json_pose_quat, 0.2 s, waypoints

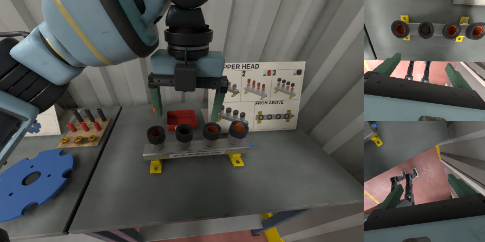R 330 -397 310, 0 0 -100, 0 -100 0, 110. L 431 27 264, 0 0 -100, 0 -100 0, 110. Base. Head 7 41. Camera 207 10 440, 74 9 -66, 12 -99 0
{"right": {"position": [0.330, -0.397, 0.310], "rotation": [0.000, -1.000, 0.000, 0.000], "gripper": 0.110}, "left": {"position": [0.431, 0.027, 0.264], "rotation": [0.000, -1.000, 0.000, 0.000], "gripper": 0.110}, "base": [0.000, 0.000, 0.000], "head": [0.120, 0.722]}

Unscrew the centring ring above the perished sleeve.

{"right": {"position": [0.331, -0.397, 0.311]}, "left": {"position": [0.440, 0.028, 0.253], "rotation": [0.000, -0.998, 0.057, 0.000], "gripper": 0.078}, "head": [0.118, 0.724]}
